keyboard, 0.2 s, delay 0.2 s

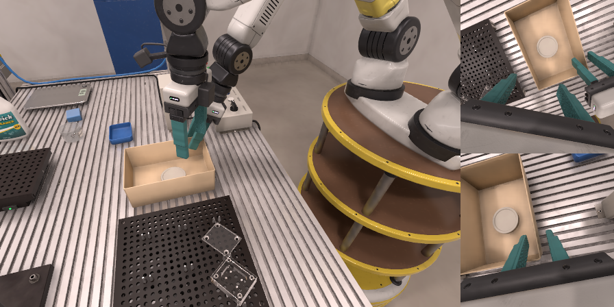R -106 439 555, -43 89 -16, -29 3 96, 36. L -80 331 422, -5 100 2, 32 0 95, 80. Camera 502, 1 66 75, 100 -1 0

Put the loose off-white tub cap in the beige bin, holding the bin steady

R> d8 r34 w3
